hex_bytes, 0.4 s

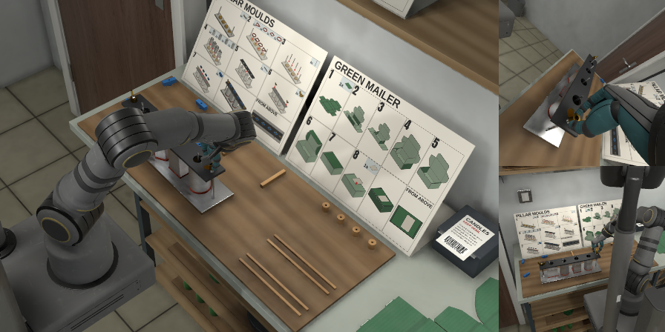R -75 1208 1203, 1 100 1, -52 0 86, 6, tips 14 26 105, 14 50 105, 5 38 52. Base. Camera 1349, 1 71 70, 100 -1 0

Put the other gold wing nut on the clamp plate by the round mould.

7FD801844800800800FFF800800800800800800800800800800800800
